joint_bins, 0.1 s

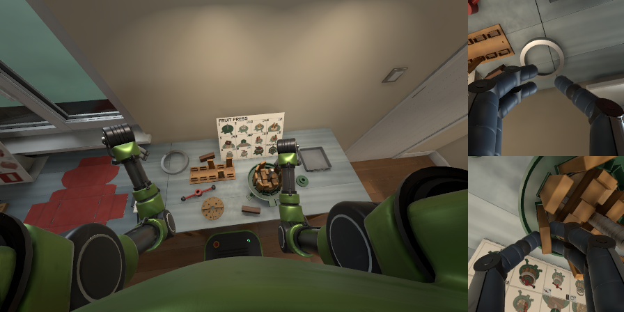R joints 7 0 109 -23 -83 -137, 481 -305 170, -5 9 -99, -60 79 10, 6, tips 0 -13 144, 12 11 146, -12 10 147. L joints 18 12 118 -25 -96 -135, 528 398 313, 16 -6 -98, 35 94 0, 20, tips 0 19 146, 12 -18 146, -12 -18 146. Torso joints 740. Base. Head -6 59. Camera 101 -6 950, 51 -5 -86, -10 -99 0

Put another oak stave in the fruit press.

128 128 128 128 128 128 0 128 128 128 128 128 128 128 128 128 128 128 128 128 128 128 40 128 128 128 128 128 128 128 128 128 128 128 128 128 128 128
